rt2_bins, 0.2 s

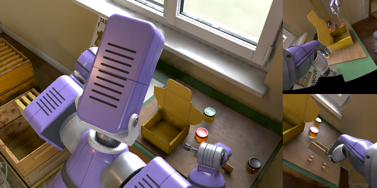R 429 -143 123, 0 0 -100, 99 12 0, 0, tips 15 39 124, 21 53 126, 4 52 124, -12 51 122. L 458 341 143, 0 0 -100, -41 91 0, 73, tips 15 -3 124, 21 -90 125, 4 -91 125, -12 -91 122. Base. Camera -141 -379 1071, 47 51 -72, 74 -67 0

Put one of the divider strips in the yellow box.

0 128 130 134 128 128 128 255 128 128 128 128 128 128 128 128 128 128 128 128 128 128 128 128 128 128 62 128 128 128 128 128 128 128 128 128 128 128 128 128 128 128
